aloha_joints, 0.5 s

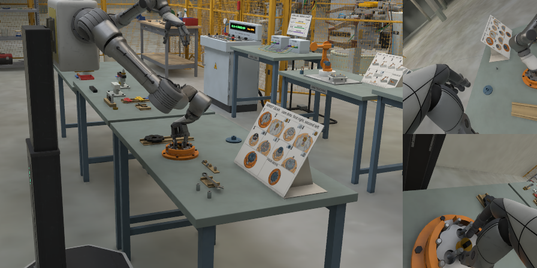R joints 33 41 -57 101 83 -69 -70, 467 -137 49, 1 -1 -100, -50 87 -1, 16, tips 15 27 134, 17 71 136, 7 48 71, -11 45 63. L joints 49 64 -26 128 82 -79 17, 568 211 467, 0 0 -100, -64 77 0, 104, tips 9 10 133, 25 -112 135, 6 -113 135, -11 -113 131. Torso joints 938. Base. Camera -314 -2210 743, 38 88 -28, 92 -39 2
[0.852, 1.121, -0.450, 2.241, 1.435, -1.382, 0.294, 1.00, 0.009, 0.010, 0.133, 0.025, -0.112, 0.135, 0.006, -0.113, 0.135, -0.011, -0.113, 0.131, 0.568, 0.716, -0.996, 1.760, 1.455, -1.208, -1.230, 0.16, 0.015, 0.027, 0.134, 0.017, 0.071, 0.136, 0.007, 0.048, 0.071, -0.011, 0.045, 0.063, 0.938, 0.000, 0.000, 0.000]

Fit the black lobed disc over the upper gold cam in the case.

[0.852, 1.121, -0.450, 2.242, 1.435, -1.382, 0.294, 1.00, 0.009, 0.010, 0.133, 0.025, -0.112, 0.135, 0.006, -0.113, 0.135, -0.011, -0.113, 0.131, 0.577, 0.733, -0.985, 1.797, 1.464, -1.221, -1.203, 0.17, 0.015, 0.027, 0.134, 0.016, 0.075, 0.135, 0.007, 0.047, 0.079, -0.011, 0.044, 0.070, 0.938, 0.000, 0.000, 0.000]
